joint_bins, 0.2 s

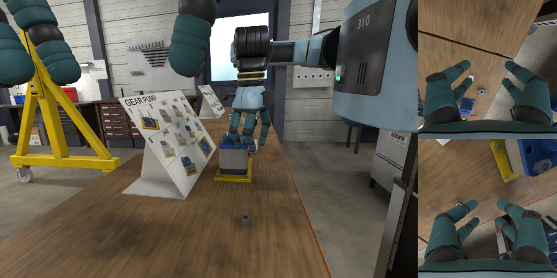R joints 94 22 -92 121 -87 88 36, 317 -8 147, 0 -1 -100, -46 -89 1, 31, tips 18 -24 130, 19 23 130, -19 23 131, -19 -23 131. L joints 120 80 -91 110 -75 115 -131, 380 377 310, 0 0 -100, -96 -27 0, 57, tips 18 37 131, 19 -36 131, -19 -37 131, -19 37 131. Torso joints 753. Base. Camera 311 475 294, 21 -94 -27, -98 -21 -5

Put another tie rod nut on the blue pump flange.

120 100 121 106 118 121 118 70 128 128 128 128 128 128 128 128 128 128 128 128 128 128 128 128 128 128 128 133 128 128 128 128 128 128 128 128 128 128 128 128 128 128 128 128
